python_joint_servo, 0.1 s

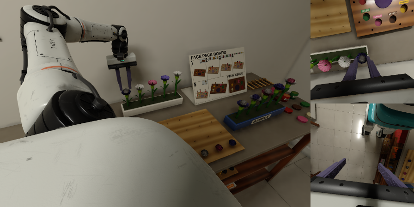R joints 99 42 -62 119 -65 115 -95, 331 -170 372, 0 0 -100, 0 100 0, 128. L joints 44 109 -70 67 -67 74 -134, 196 752 178, 0 0 -100, -100 2 0, 35. Torso joints 402. Base. Head 69 39. Camera 101 80 602, 28 73 -63, 93 -36 0
right.servo_j([1.735, 0.729, -1.085, 2.077, -1.141, 2.012, -1.665])
right.gripper.move(0.128)
left.servo_j([0.772, 1.908, -1.226, 1.170, -1.174, 1.288, -2.337])
left.gripper.move(0.035)
torso.move(0.402)
base.move(0.000, 0.000, 0.000)
head.move(1.201, 0.680)

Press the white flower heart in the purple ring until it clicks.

left.servo_j([0.771, 1.906, -1.221, 1.164, -1.175, 1.295, -2.340])
